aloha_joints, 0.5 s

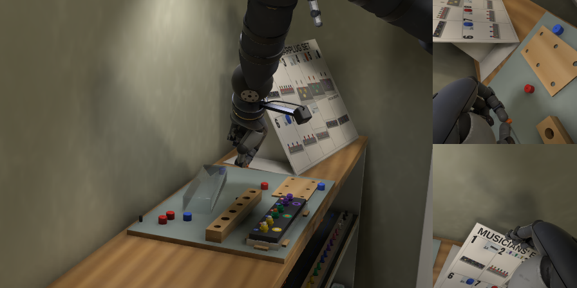R joints 106 9 -75 86 -112 99 -107, 550 46 344, 0 0 -100, 100 0 0, 96, tips 15 -12 123, 21 106 124, 4 106 125, -13 107 122, -28 104 102. L joints -45 133 10 115 2 4 71, 498 270 69, 27 12 -95, -38 92 1, 0, tips 17 -37 106, 19 -53 108, 7 -44 66, -10 -41 59, -22 -41 54. Torso joints 665. Camera -274 1198 446, 65 -71 -27, -74 -68 3
[-0.790, 2.323, 0.171, 2.005, 0.032, 0.074, 1.246, 0.00, 0.017, -0.037, 0.106, 0.019, -0.053, 0.108, 0.007, -0.044, 0.066, -0.010, -0.041, 0.059, -0.022, -0.041, 0.054, 1.852, 0.156, -1.317, 1.505, -1.947, 1.729, -1.869, 1.00, 0.015, -0.012, 0.123, 0.021, 0.106, 0.124, 0.004, 0.106, 0.125, -0.013, 0.107, 0.122, -0.028, 0.104, 0.102, 0.665]

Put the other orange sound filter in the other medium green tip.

[-0.677, 2.191, 0.067, 2.232, -0.078, -0.265, 1.132, 0.00, 0.017, -0.040, 0.105, 0.020, -0.049, 0.105, 0.006, -0.044, 0.067, -0.010, -0.041, 0.060, -0.021, -0.041, 0.054, 1.852, 0.155, -1.317, 1.505, -1.948, 1.729, -1.869, 1.00, 0.015, -0.012, 0.123, 0.021, 0.106, 0.124, 0.004, 0.106, 0.125, -0.013, 0.107, 0.122, -0.028, 0.104, 0.102, 0.665]
